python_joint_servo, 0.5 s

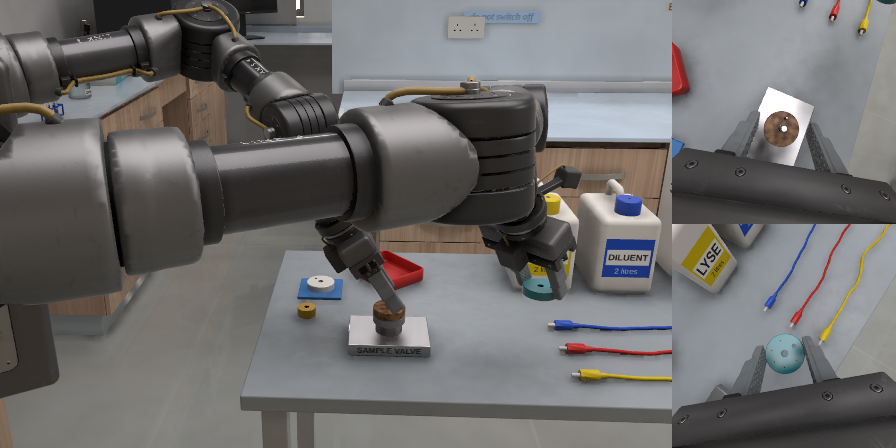R joints 91 12 -97 60 -60 -14 -56, 757 -114 127, 51 11 -86, 20 -98 0, 46. L joints 99 11 -117 98 -49 -23 -29, 610 38 82, 49 -20 -85, -38 -93 0, 60. Torso joints 753. Camera 89 -722 537, 46 81 -35, 87 -49 0
right.servo_j([1.594, 0.208, -1.688, 1.048, -1.040, -0.244, -0.972])
right.gripper.move(0.046)
left.servo_j([1.722, 0.190, -2.036, 1.704, -0.859, -0.407, -0.501])
left.gripper.move(0.060)
torso.move(0.753)

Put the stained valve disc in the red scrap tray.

right.gripper.move(0.037)
left.servo_j([1.688, 0.188, -2.048, 1.687, -0.835, -0.431, -0.524])
